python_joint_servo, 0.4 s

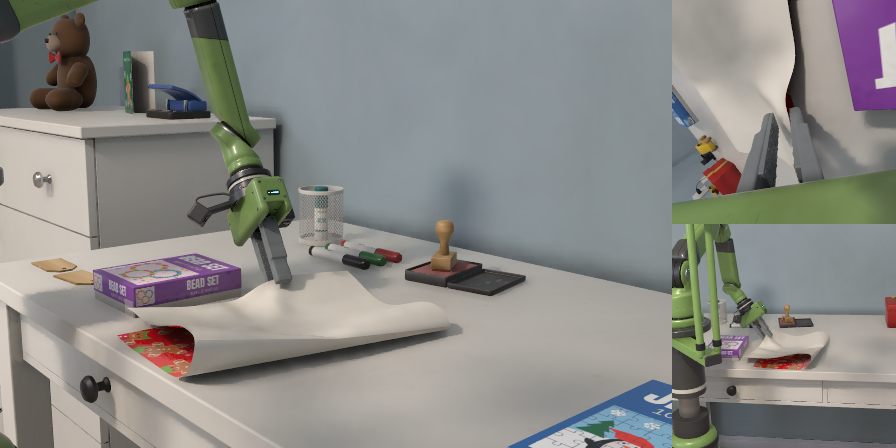R joints -38 61 104 -80 46 53, 393 134 24, 34 -48 -81, -47 66 -59, 16. Camera 549 -886 306, -8 98 -19, 100 8 0
arm.servo_j([-0.667, 1.057, 1.818, -1.389, 0.799, 0.929])
arm.gripper.move(0.016)

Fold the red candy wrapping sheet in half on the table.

arm.servo_j([-0.682, 1.081, 1.803, -1.389, 0.798, 0.948])
arm.gripper.move(0.000)
